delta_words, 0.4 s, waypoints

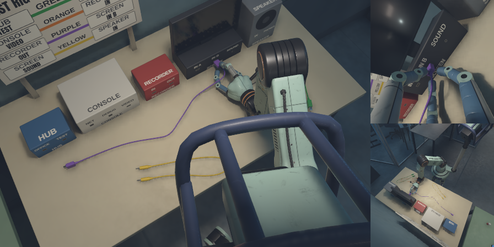R 108 1075 722, -50 19 85, 10 98 -16, 24, tips 0 -20 147, 17 10 146, -17 10 147. Base. Camera 1113, -2 90 43, 100 2 0

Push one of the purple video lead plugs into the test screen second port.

R up 2 ccw 1 close 13t500507499i494496499m507496499 B500500500
